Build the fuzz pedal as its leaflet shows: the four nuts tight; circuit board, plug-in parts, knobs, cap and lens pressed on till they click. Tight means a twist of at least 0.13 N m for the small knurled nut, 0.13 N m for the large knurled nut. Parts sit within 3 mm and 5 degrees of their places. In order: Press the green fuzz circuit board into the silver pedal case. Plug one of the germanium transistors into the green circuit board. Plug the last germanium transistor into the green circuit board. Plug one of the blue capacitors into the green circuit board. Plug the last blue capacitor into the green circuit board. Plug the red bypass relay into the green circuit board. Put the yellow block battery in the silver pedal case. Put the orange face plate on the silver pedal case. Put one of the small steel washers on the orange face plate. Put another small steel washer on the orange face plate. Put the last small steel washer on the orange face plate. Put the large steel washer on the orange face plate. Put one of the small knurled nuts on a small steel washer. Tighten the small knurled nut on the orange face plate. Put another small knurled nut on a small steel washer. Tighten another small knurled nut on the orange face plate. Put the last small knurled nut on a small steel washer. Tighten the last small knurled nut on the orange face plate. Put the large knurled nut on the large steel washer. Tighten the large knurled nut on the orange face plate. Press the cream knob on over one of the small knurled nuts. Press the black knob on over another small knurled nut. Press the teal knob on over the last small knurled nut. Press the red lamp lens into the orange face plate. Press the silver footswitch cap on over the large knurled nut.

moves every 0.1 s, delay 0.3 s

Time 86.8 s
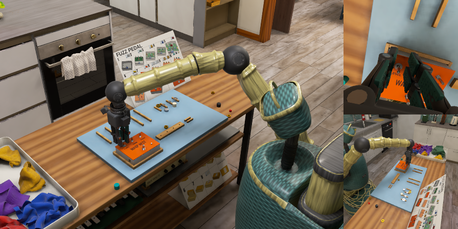C534 R448743564500600500570500572023e563665590

R525500558e528500537
R527510564e529502539
R528510564e530503537
R528510562e529504535
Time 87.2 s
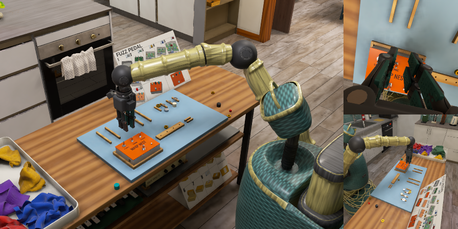C534 R456734582500600500570500572023e574662600

R528512564e528506533
R528511563e527507531
R527510562e526509530
R526510562e525510528
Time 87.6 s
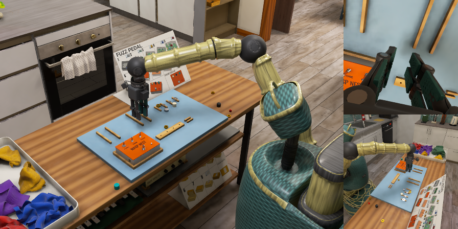C534 R466738606500600500570500572028e584663612

R525510561e523511526
R524509555e521511523
R521508547e518510519
R517506538e513508514
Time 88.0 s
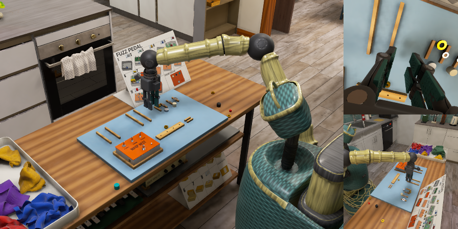C534 R478743637500600500570500572028e597668628

R513505530e510506511
R508506519
R504508510
R501506503
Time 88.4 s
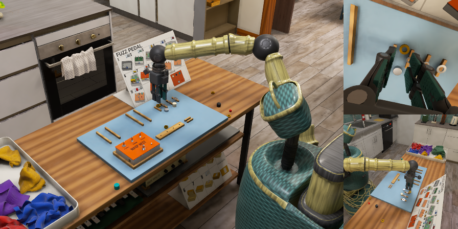C534 R486746654500600500570500572028e604672635

hold
hold
R500500500
R500501500500500500496
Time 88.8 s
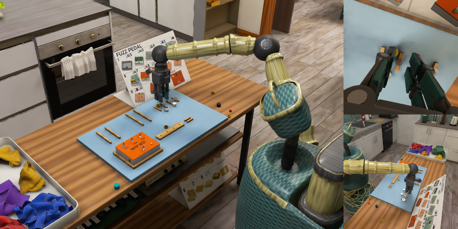C534 R487749657500600500570500572028e604673637

R500509500
R500516499
R500518500
R500513500
hold
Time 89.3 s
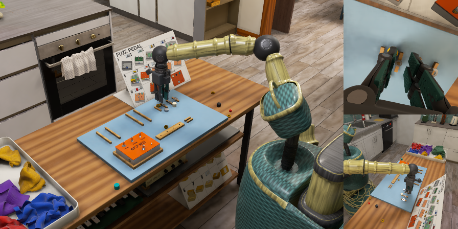C534 R487750657500600500570500572024e604673637

R500502499
hold
R500500500500500500486
hold
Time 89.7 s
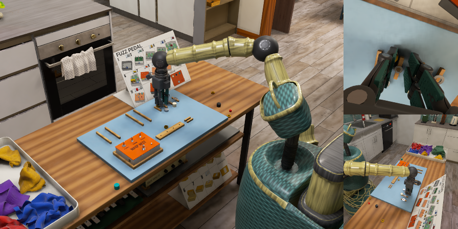C534 R487756657500600500570500572024e604674638

hold
hold
hold
R500500500500500500494
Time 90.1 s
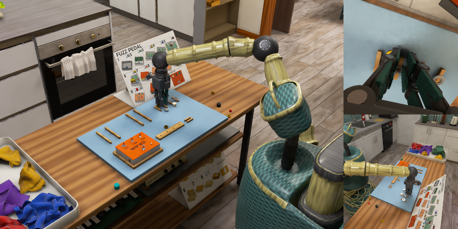C534 R487756657500600500570500572015e604674638

hold
hold
R499489496e501498499
R497479490e500494494
R490479473e494490487
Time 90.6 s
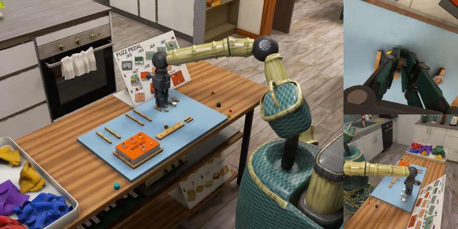C534 R487756657500600500570500572015e604674638

R483487455e486488482
R478491442e481486477
R476490437e478486474
R475489436e477488473
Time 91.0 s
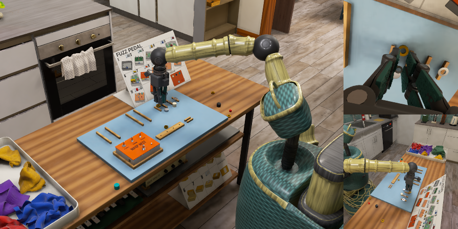C534 R483749646500600500570500572015e601671633

R475490436e476489472
R476489435e476490470
R476488435e475491469
R476490437e475493469
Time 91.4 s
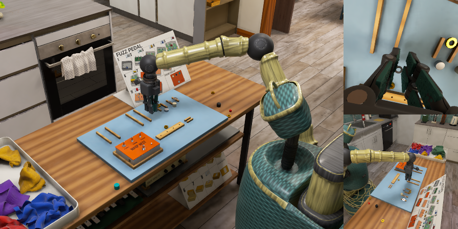C534 R474745622500600501570499572015e594666624

R477491440e475494469
R479491445e477496471
R482492451e480498474
R485495461e483499479
